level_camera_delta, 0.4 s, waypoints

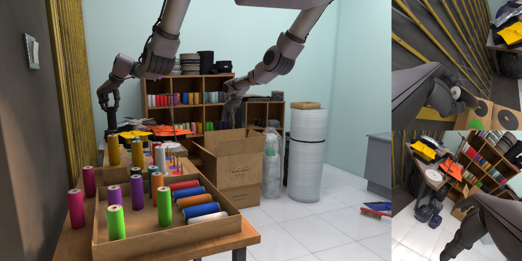R 172 236 1360, 0 100 0, -31 0 95, 96, tips 15 -12 123, 26 105 124, 5 106 125, -16 106 122, -40 102 103. L -389 135 1167, 0 100 0, 90 0 -44, 31, tips 15 -23 124, 22 -69 125, 5 -69 125, -12 -42 56, -28 -40 51. Base. Camera 420, 0 20 98, 100 2 0

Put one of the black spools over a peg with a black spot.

R500500500 L500518500500500500486t501485497i499509498m500508498r500501501l500500500 B500500500
